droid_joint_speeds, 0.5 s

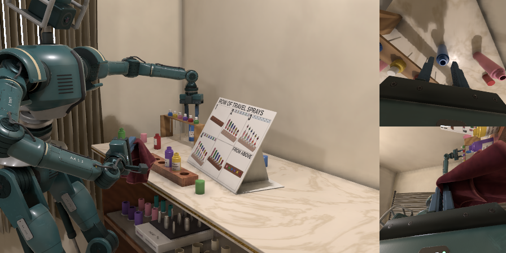R joints 51 54 -89 97 11 59 -46, 379 -79 172, -4 97 26, 1 26 -97, 5. L joints 74 84 -84 57 95 -80 -122, 361 687 118, 2 0 -100, 100 -8 2, 40. Torso joints 410. Base. Camera 948 -1338 497, -28 94 -20, 96 28 0

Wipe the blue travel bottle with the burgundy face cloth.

[0.00, 0.00, 0.00, 0.00, 0.00, 0.00, 0.00, 1.00, -0.04, -0.01, -0.02, -0.01, 0.03, 0.05, -0.01, 0.64, 0.000, 0.000, 0.000, 0.000]
